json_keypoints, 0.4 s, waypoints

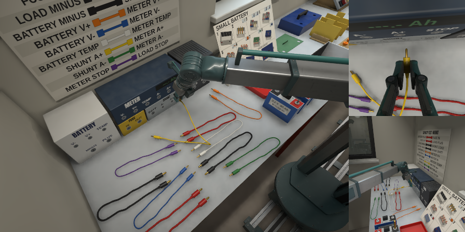R 530 -676 114, -1 -37 -93, -100 3 0, 11. Base. Camera 850 -234 700, -33 -51 -80, -79 61 -6
{"arm": {"points": [531.3, -631.0, 225.3, 545.1, -676.4, 114.0, 514.2, -675.5, 114.0]}, "base": [0.0, 0.0, 0.000]}

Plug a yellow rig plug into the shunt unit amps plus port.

{"arm": {"points": [529.2, -638.1, 160.3, 539.0, -683.1, 49.0, 519.0, -683.1, 49.1]}}
